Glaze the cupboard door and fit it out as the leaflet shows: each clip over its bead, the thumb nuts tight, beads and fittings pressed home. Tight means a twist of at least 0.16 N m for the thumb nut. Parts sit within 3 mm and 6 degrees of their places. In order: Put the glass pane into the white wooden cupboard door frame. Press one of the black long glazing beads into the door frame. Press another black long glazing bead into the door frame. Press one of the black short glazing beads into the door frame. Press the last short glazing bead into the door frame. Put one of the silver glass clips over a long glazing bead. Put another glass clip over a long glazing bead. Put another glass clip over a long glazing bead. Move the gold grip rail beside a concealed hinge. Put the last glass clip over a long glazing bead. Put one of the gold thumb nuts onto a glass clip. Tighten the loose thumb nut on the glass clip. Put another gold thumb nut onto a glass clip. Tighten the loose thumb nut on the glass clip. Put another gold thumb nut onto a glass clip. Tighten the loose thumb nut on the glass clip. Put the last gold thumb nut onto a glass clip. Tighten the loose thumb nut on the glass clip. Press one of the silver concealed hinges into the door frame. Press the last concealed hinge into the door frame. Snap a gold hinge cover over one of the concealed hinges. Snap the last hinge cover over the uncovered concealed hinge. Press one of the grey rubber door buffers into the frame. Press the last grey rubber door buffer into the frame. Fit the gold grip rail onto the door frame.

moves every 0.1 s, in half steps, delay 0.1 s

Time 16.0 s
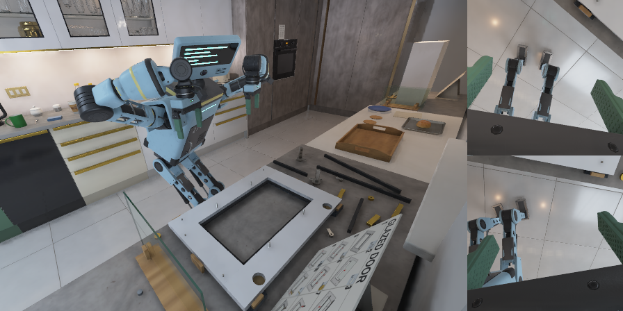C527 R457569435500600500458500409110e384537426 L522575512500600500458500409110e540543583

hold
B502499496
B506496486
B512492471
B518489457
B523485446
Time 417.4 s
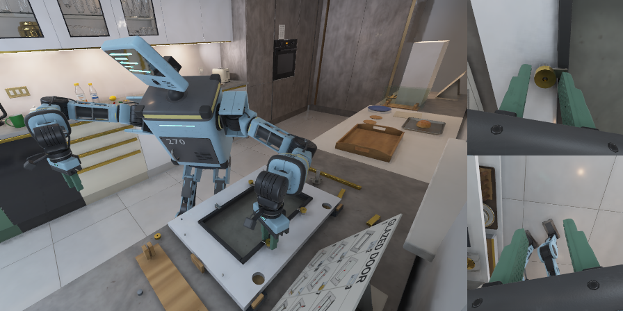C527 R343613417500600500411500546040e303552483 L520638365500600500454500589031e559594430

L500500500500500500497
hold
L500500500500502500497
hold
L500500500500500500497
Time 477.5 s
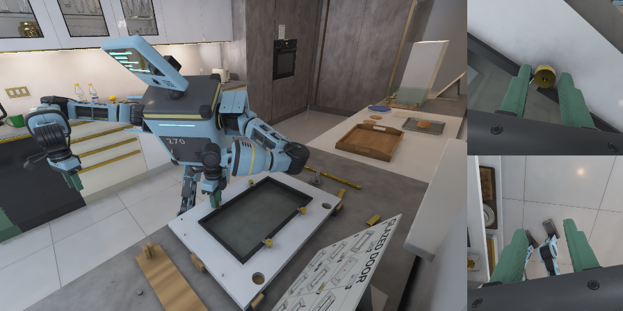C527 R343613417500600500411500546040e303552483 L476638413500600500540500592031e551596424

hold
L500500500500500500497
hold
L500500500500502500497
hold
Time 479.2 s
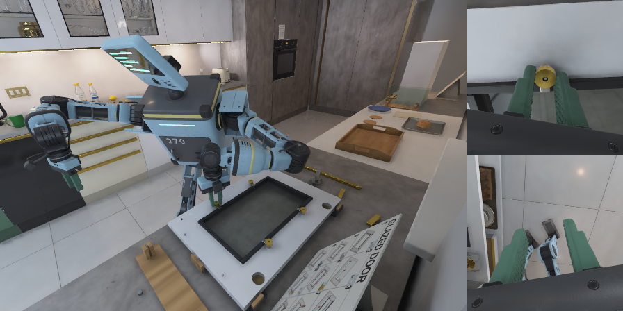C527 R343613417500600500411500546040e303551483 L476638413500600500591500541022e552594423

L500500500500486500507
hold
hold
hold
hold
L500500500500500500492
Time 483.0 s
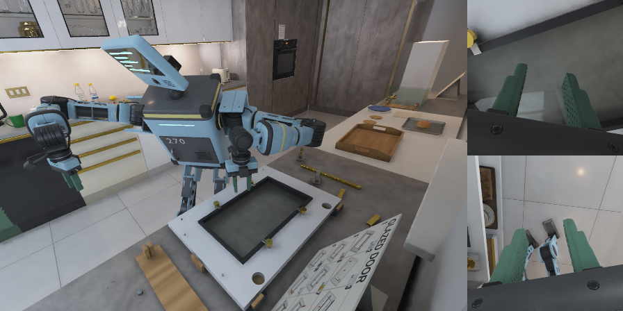C527 R343613417500600500411500546040e303551483 L504625417499600500599501517040e575579448

L601492513500514500500
L599492513500514500500e524446611
L595492513500514500500e513456599
L591492514500514500500
L594496519500516500500
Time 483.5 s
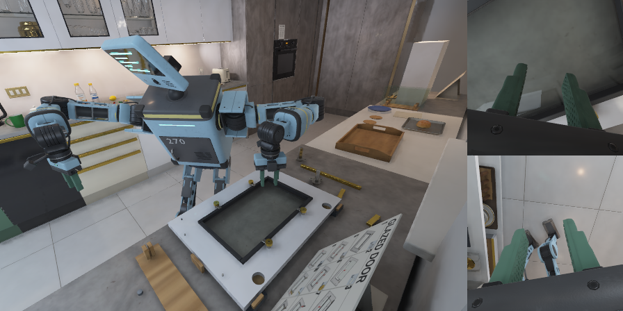C527 R343613417500600500411500546040e303551483 L531622421500600500600500504040e583564478

L594500527500516498500
L591498538500514498500
L587500546500514500500e484478585
L584504550500514500500e480486584
L584508556500514500500e475486578
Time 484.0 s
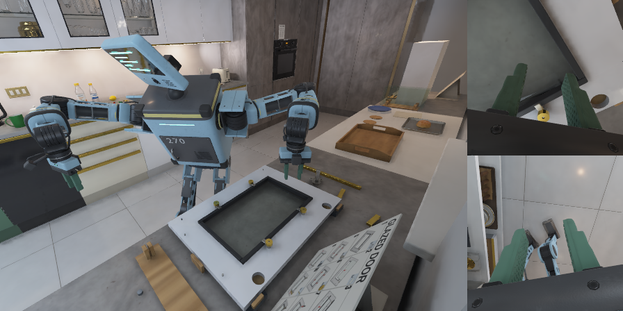C527 R343613417500600500411500546040e303551483 L555622429500600500600500491040e580555501

L580508556500514500500e475488572
L578504557500514498500e476492564
L576506557500512498500e476496556
L574508555500512500500e477500548
L566508549500512500500e481502537
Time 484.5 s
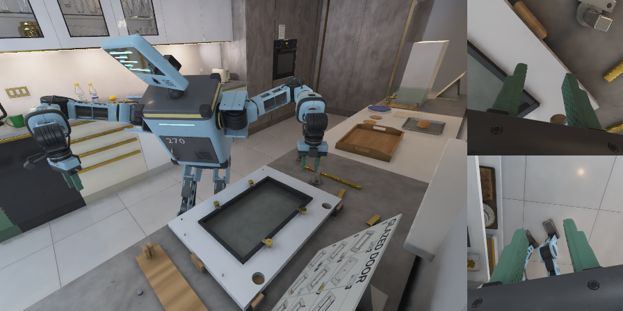C527 R343613417500600500411500546040e303551483 L577624444500600500598500478040e574552520

L557508542500510500500e486504529
L542510531500508498500
L529510520
L515510509502502500500
L504510504
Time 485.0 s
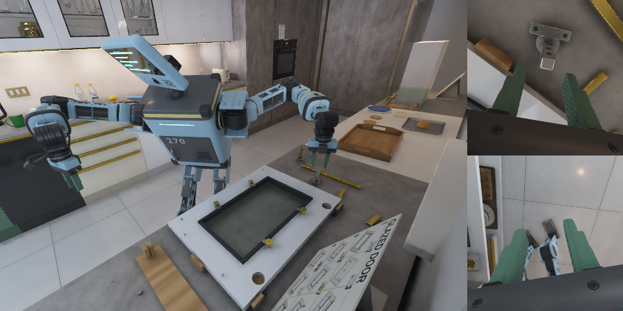C527 R343613417500600500411500546040e303551483 L591626454500600499595500470040e570553527

L500506500
hold
hold
hold
L500512500
L500528502
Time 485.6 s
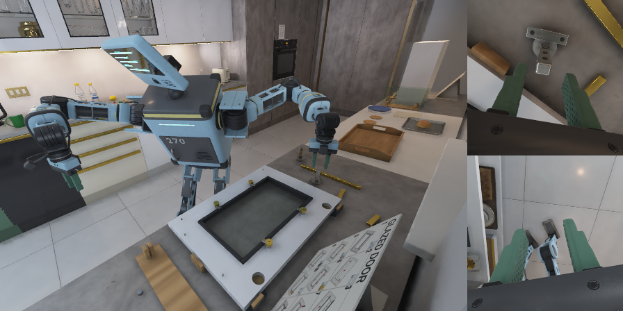C527 R343613417500600500411500546040e303551483 L591627455500600500595500470040e571553527

L500540500500498500500
L498544500e506516496
L498546502e506518496
L498544502e506516496
L498532502500498500500
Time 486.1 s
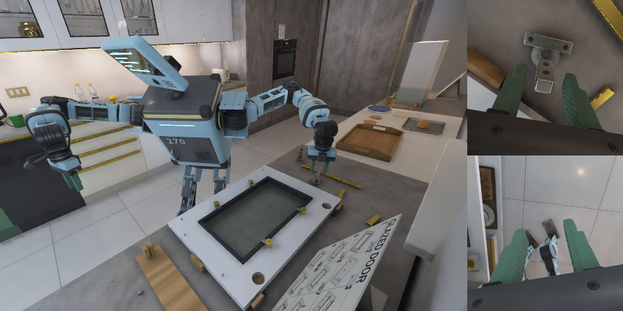C527 R343613417500600500411500546040e303552483 L591638455500600500596501471040e572557525

L500518500
L500506500
hold
hold
hold
L500500500500500498460
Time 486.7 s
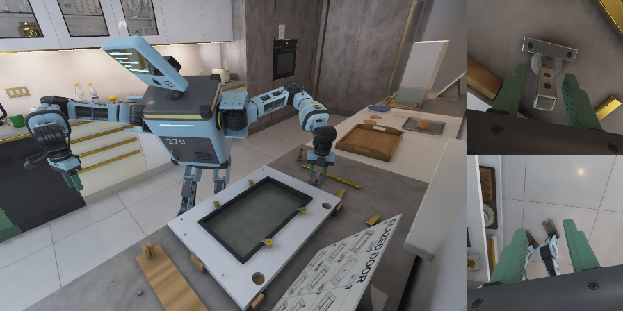C527 R343613417500600500411500546040e303552483 L591642455500600500596501472040e573558524

hold
hold
hold
hold
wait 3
L500476502500496500500
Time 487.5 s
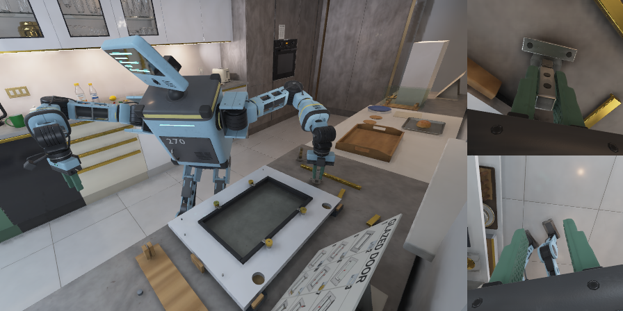C527 R343613417500600500411500546040e303552483 L591642455500600500596500472017e573558524

L500450500500492500500
L499428490500484500500e493482509
L498420478500476502500e498484498
L495434462500472502500e507484481
L492456450500470500500e516488465
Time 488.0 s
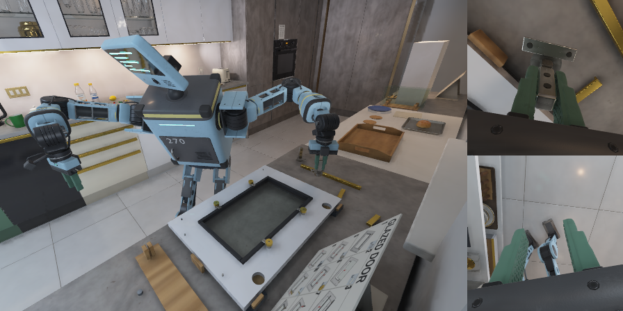C527 R343613417500600500411500546040e303551483 L591626452500600500599500486017e571554525

L492478442500466500500e521496452
L491494436500466500500e524502446
L489502435500468500500e524506440
L489500433500468500500e522506440
L489502433500466500500e520510438
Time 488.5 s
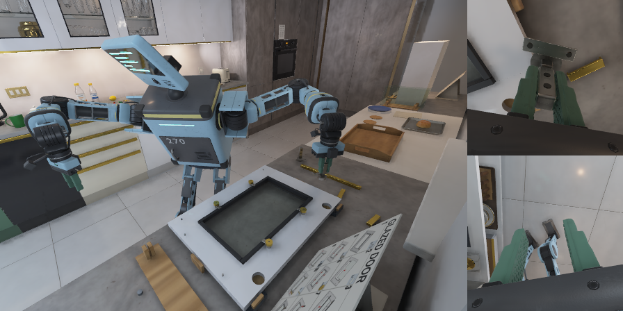C527 R343613417500600500411500546040e303551483 L588623436500600500599500516017e577553513

L489502433498466498500e518512439
L489502433500468498500e516514439
L489500433500468500500
L489502435500466500500
L490502439500468500500
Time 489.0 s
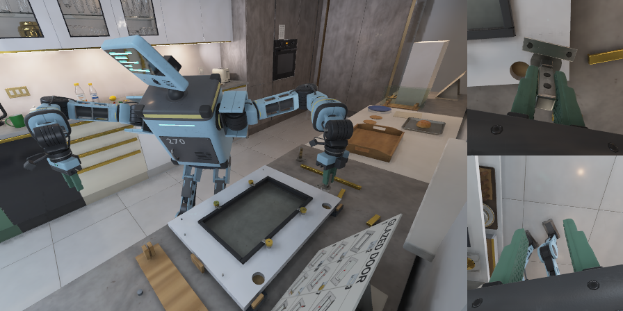C527 R343613417500600500411500546040e303552483 L585623418500600500589500546017e582556496

L492502446500472500500
L493502456498476500500
L496502474498482498500
L497502488500486498500
L500502496500492500500
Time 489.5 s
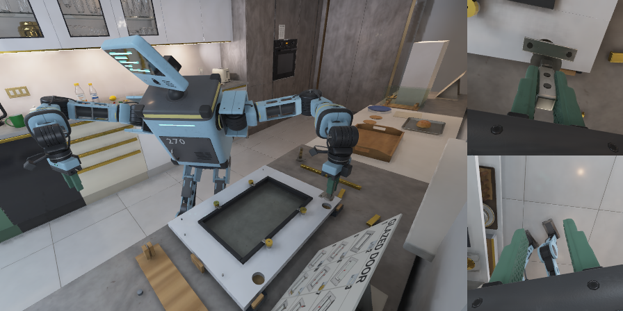C527 R343613417500600500411500546040e303552483 L584624407500600500576500565017e583560484

L500500498500496500500
L500500500
hold
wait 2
L498502500
L498506500
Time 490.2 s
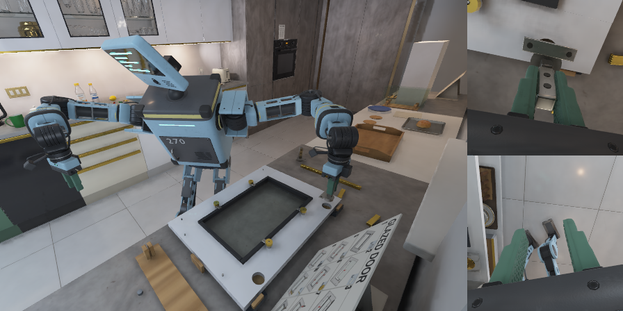C527 R343613417500600500411500546040e303552483 L584624406500600500574500567017e583560483

L498510500
L498510500
L500510502
L500512500
L500512500
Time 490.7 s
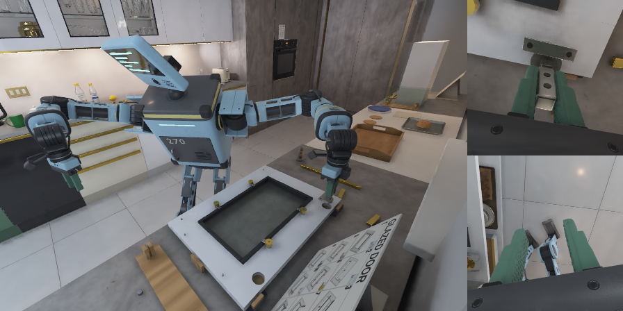C527 R343613417500600500411500546040e303552483 L583627407500600500574500567017e583560483

L500510500
L500510500
L500510500
L500510500
L500510500
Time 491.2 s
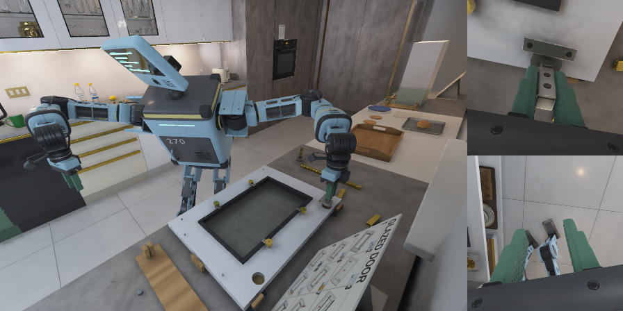C527 R343613417500600500411500546040e303552483 L583630406500600500574500567017e583561482

L500512500
L500510500
L500508500
L500508500
L500508500
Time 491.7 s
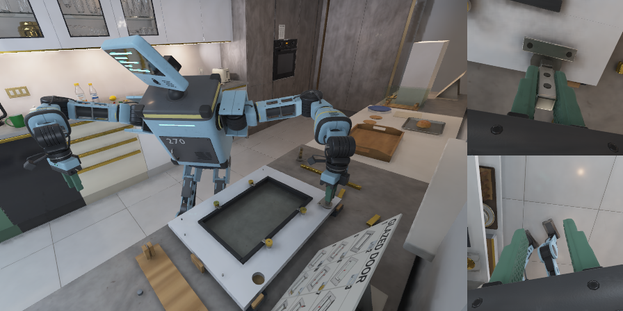C527 R343613417500600500411500546040e303552483 L583632406500600500574500567017e583561482

L500508500
L498510500
L500510500e502508500
L500508500
L500506500
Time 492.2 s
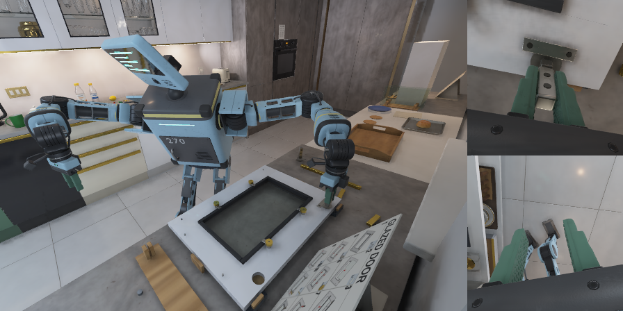C527 R343613417500600500411500546040e303551483 L583635406500600500574500567017e583562481

L498508500
L500498500
L498498500
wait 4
L498500502
L498504502
L498506500500500500500
L498510500
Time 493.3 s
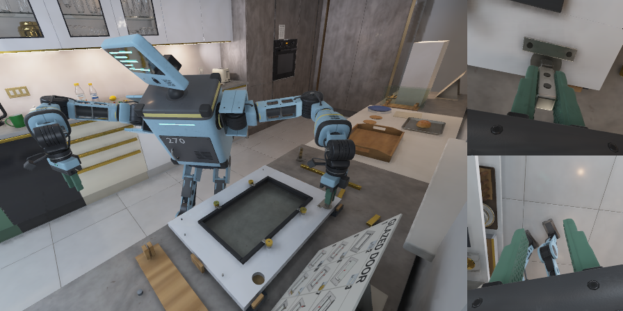C527 R343613417500600500411500546040e303551483 L583635406500600500574500567017e583562481

L498512502
L496516502
L496518502
L496520500
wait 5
L498524500
L498526500
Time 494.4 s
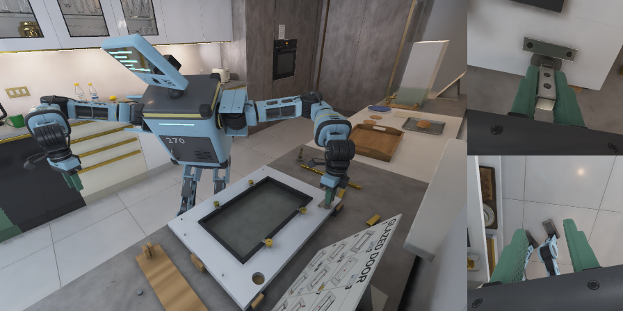C527 R343613418500600500411500546040e303551483 L583635406500600500574500567017e583562481

L500530500
L500532500
hold
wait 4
L500524500
L500516500
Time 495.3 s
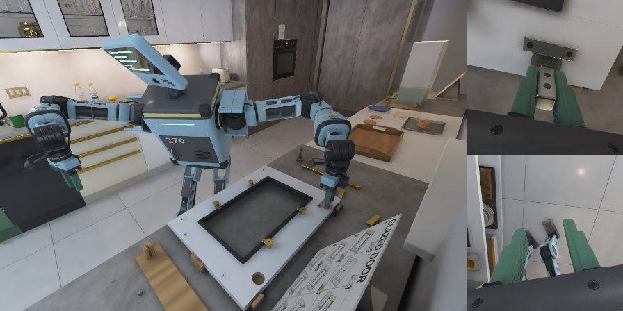C527 R343613418500600500411500546040e303551483 L583635406500600500574500567017e583562481

L498508500
L498504500
L498502500
L498502500500500500523
hold
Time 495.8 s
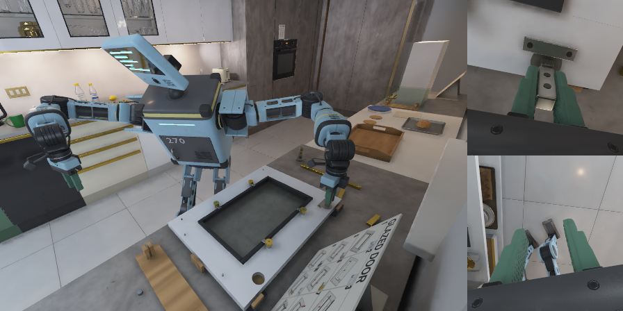C527 R343613417500600500411500546040e303551483 L583635406500600500574500567017e583562481

hold
hold
hold
hold
L500476498
L500450498
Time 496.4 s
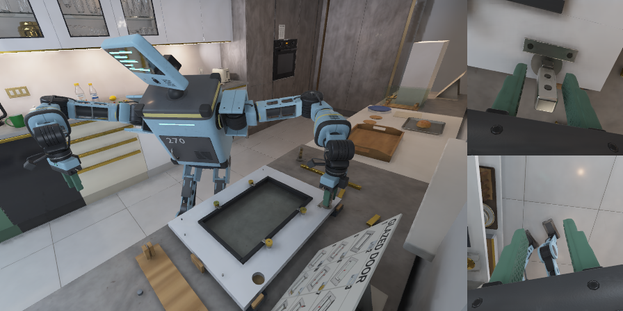C527 R343613417500600500411500546040e303551483 L583635406500600500574500567040e583562481

L500432500
L500428500
L500444500e500502504
L500470502
hold
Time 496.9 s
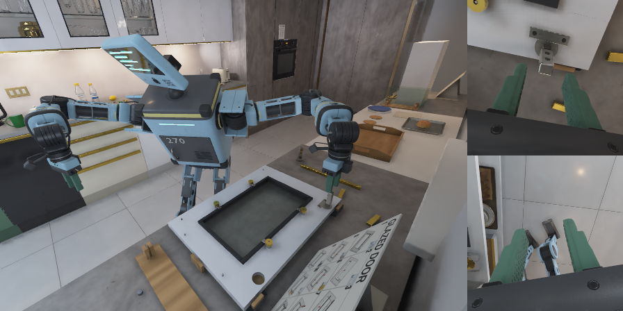C527 R343613417500600500411500546040e303551483 L583619406500600499574500567040e583560483

L500498500
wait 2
B500500501
B500500508
B500500521
B500500536
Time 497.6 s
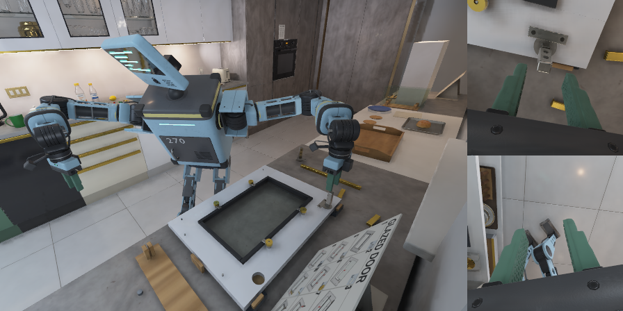C527 R344613417500600500411500546040e303551482 L584618407500600500574500567040e583561485

B500500550
B500500560
B500500568
B500500571
B500500573
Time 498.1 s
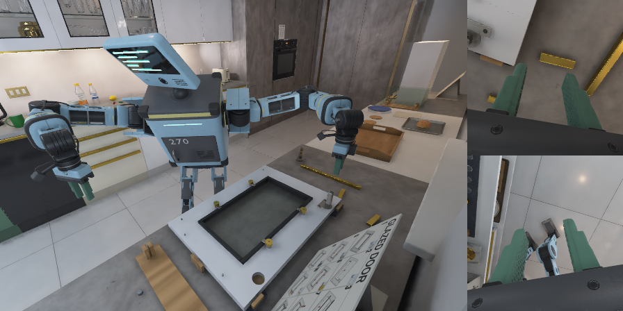C527 R365613400500600500404500528040e312551456 L602618436500600500560500580040e587561512

B500500569
B500500562
B500500553
B500500541
B500500527
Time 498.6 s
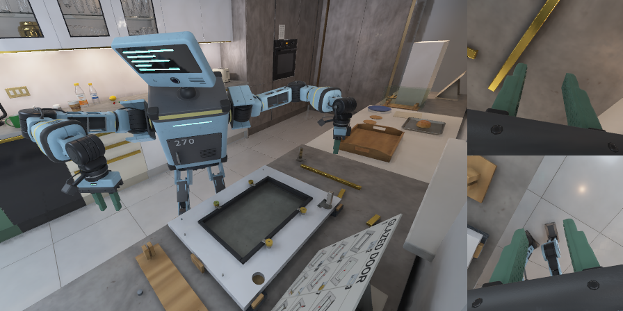C527 R396613384500600500400500504040e331551426 L617618477500600500538500592040e583561547

B500500512
hold
hold
hold
hold
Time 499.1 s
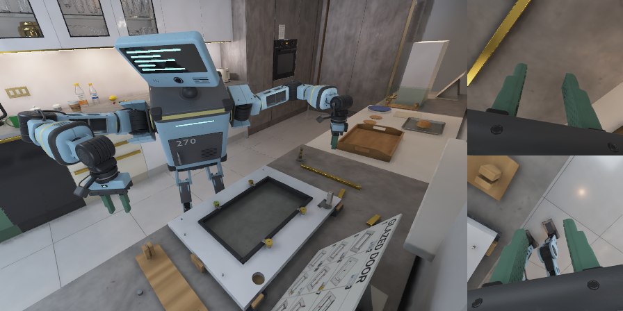C527 R402613382500600500400500499040e336551420 L619618486500600500534500594040e582561554

L492502507500508500500
L485502513500518500500
L479502522500526500500
L476502526500532500500
L474504526500534500500
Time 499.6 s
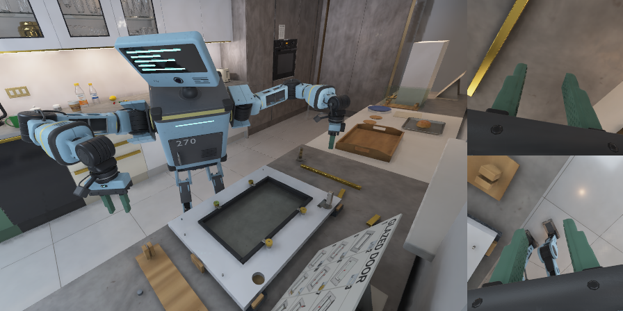C527 R402613382500600500400500499040e336551420 L616619489500600500544500590040e580559557

L474506526500534500500
L474504526500534500500
L474504528500534502500
L474506526500534502500e480498527
L476506524500534500500e480500527
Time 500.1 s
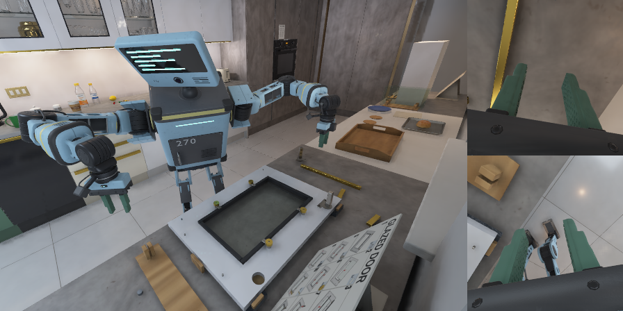C527 R402613382500600500400500499040e336551420 L609620496500600500571500571040e574555565

L474504526500534500500e478496528
L472504528500534500500
L472504528500534500500
L474504528500534500500
L474504526500534502500
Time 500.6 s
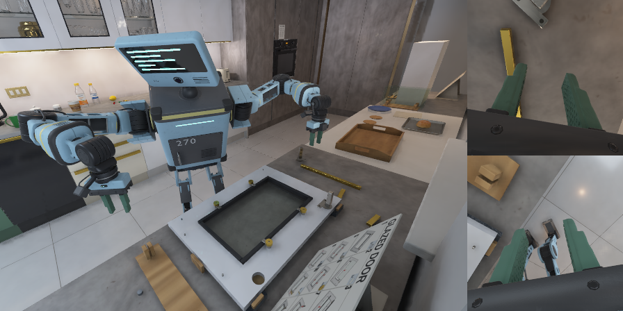C527 R402613382500600500400500499040e336551420 L601621503500600500590500545040e568554572

L474504526500532502500
L472504526500534500500e474502524
L474504526500534500500e474504524
L476506526500534500500e475502522
L478510524500532500500
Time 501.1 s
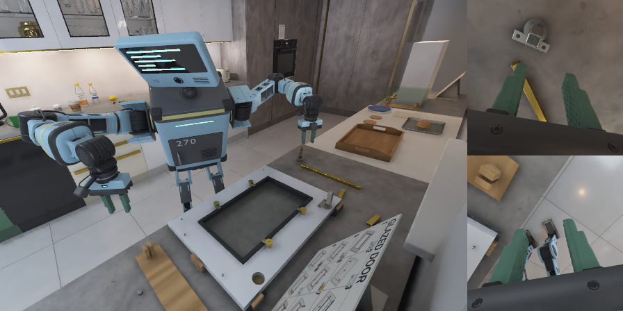C527 R402613382500600500400500499040e336551420 L594622510500600500599500514040e561553578

L479510520500530500500
L483510517502526500500
L489512511502518500500
L496516504500512502500
L500512500500508502500
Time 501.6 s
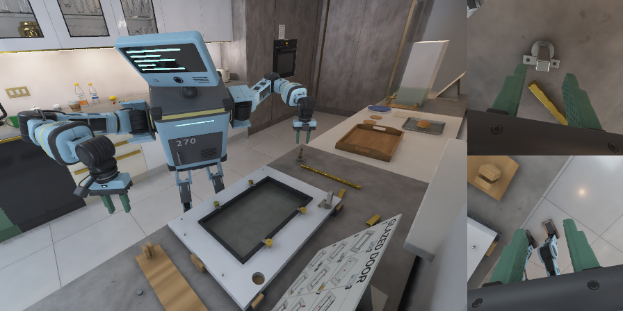C527 R402613382500600500400500499040e336551420 L589625515500600500599500489040e556553582

L500508500500506500500
hold
hold
hold
L502514500500496500500
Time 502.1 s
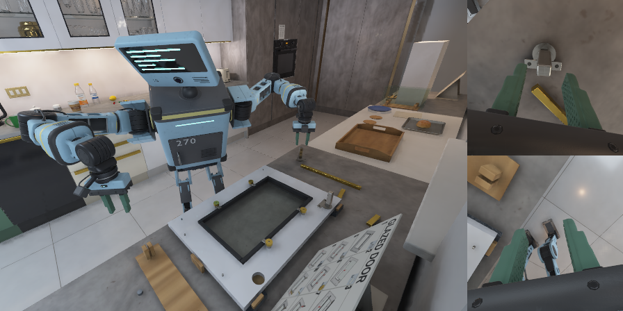C527 R402613382500600500400500499040e336551420 L589627515500600500599500484040e556553582

L502530500500492500500
L500540500500490500500e510512495
L500542500500488500500e510514495
L500544498500488500500e514512493
L500542498500488500500
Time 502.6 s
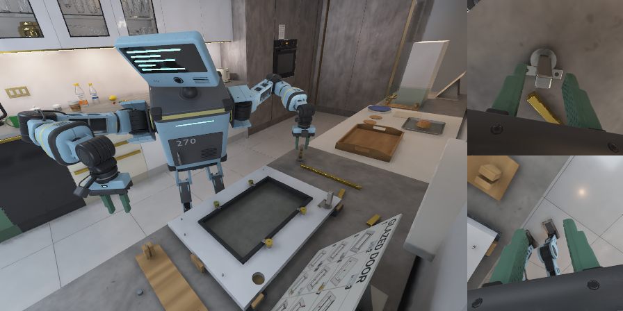C527 R402613382500600500400500499040e336551420 L589635515500600500600500491040e558555581

L500530498500492500500
L498518498500496500500
L498508500
hold
hold
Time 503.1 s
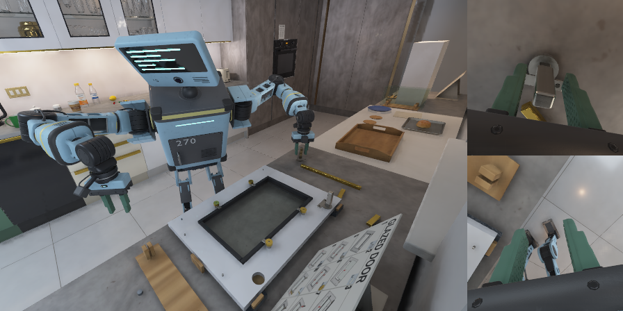C527 R402613382500600500400500499040e336551420 L589642515499600500600501498040e561556580

hold
L500500500500500500460
hold
hold
hold
hold
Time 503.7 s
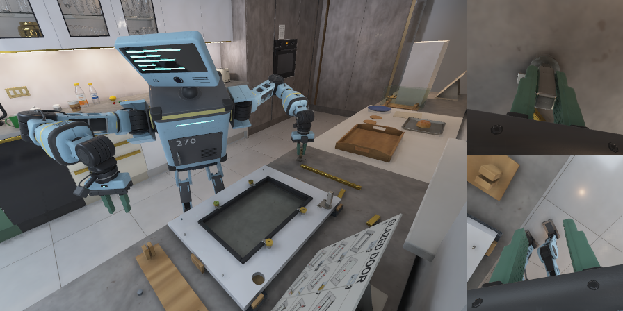C527 R402613382500600500400500499040e336551420 L589642515500600500600501498018e561556580

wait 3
L502472500
L502446498500502500500
L503428484500512500500e492494505
L506424466500526500500e509502491
L509436457500534500500
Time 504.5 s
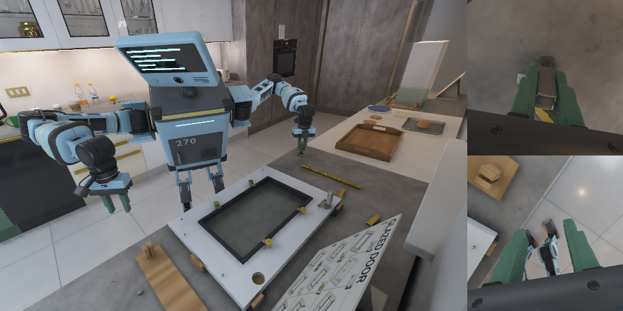C527 R402613382500600500400500499040e336551420 L589632514500600500600500494017e559555581

L509454455500536500500
L509466457500536500500
L509470461500534500500
L508472465500532500500
L506476472500526500500
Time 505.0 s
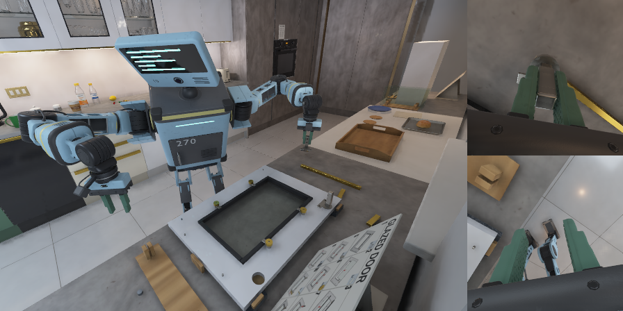C527 R402613382500600500400500499040e336551420 L592619502500600500593500462017e566556574

L505482480500520500500
L503486486500514500500
L501492490500508500500
L502494494500504500500
L500498498500502500500e504508500
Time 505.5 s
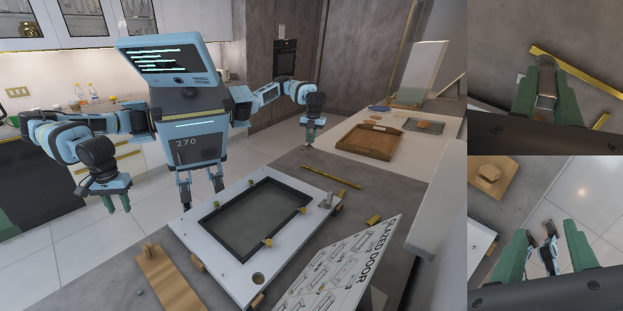C527 R402613382500600500400500499040e336551420 L593615497500600500585500447017e570556570

hold
hold
hold
B500500499
B500500492
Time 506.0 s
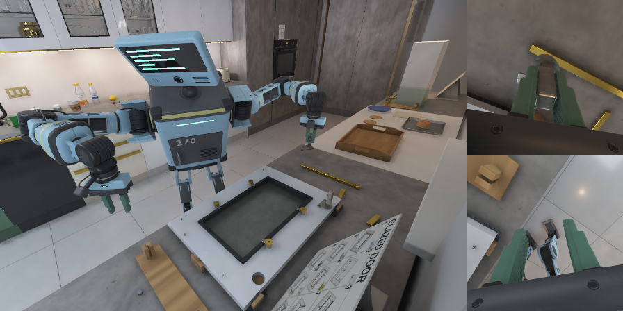C527 R402613382500600500400500499040e336551420 L593615497500600500584500446017e571557570

B501499478
B502498463
L500498498 B502497450
B502497440
B503497432
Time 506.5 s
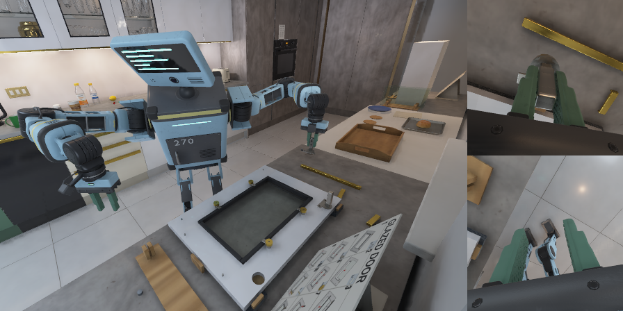C527 R389613386500600500400500509040e326551431 L590615481500600500579500438017e575557556

B503497429
B503497428
B503497433
B502497441
B502497451
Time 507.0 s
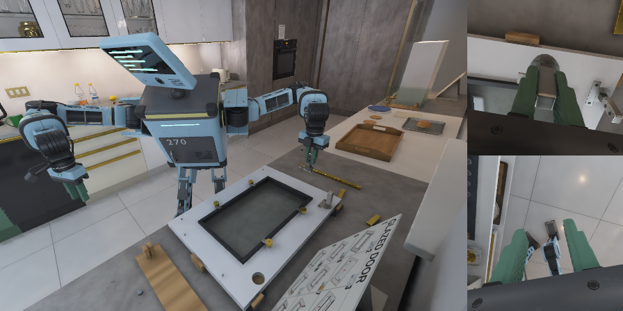C527 R355613402500600500406500534040e306551462 L574614442500600500560500420017e579557519

B501498463
L500500500 B501499479
hold
hold
hold
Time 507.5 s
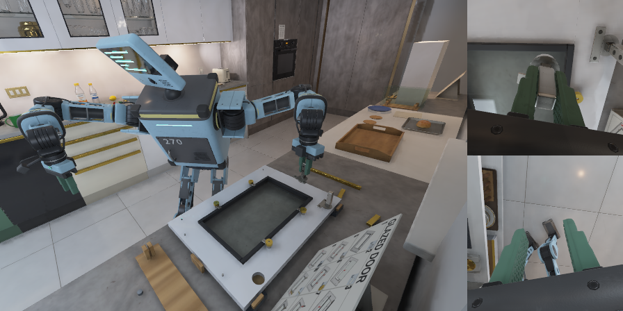C527 R342613413500600500411500545040e300551477 L564615427500600500550500413017e578557502

hold
hold
L487498485500508500500
L474498468500518500500
L462498451500528500500
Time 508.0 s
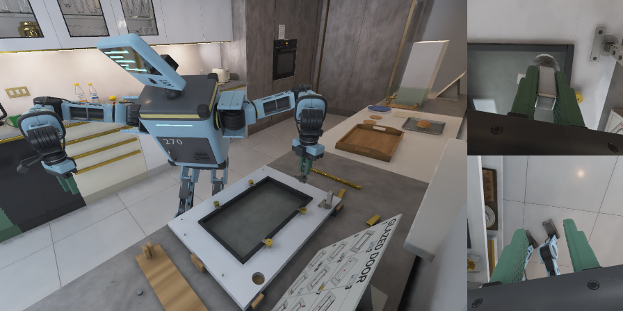C527 R342613412500600500410500545040e300551477 L563614426500600500549500413017e578558501

L456496441500534500500
L453496437500536500500
L451496437500536500500
L451494437498534500500
L451494435498534500500
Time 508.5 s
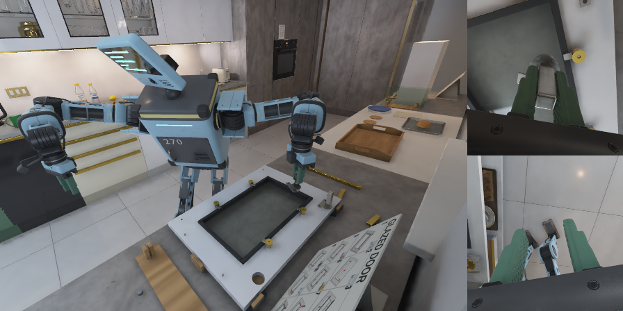C527 R342613412500600500411500545040e300551477 L552614410500600501520501402017e581563482

L451496433500534500500
L447498430500536500500
L446498424500536500500
L446500420500536500500
L446502418498534500500e457528405
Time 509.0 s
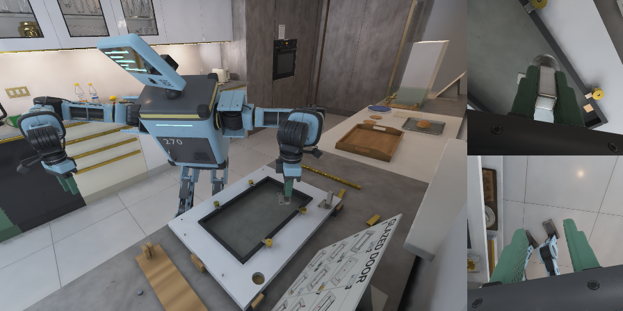C527 R342613412500600500410500545040e300551477 L538613392500600500487500401017e577572457

L448502415498532500500
L450500413498532500500
L452502413500530500500
L452502411498530498500
L452504411498530498500
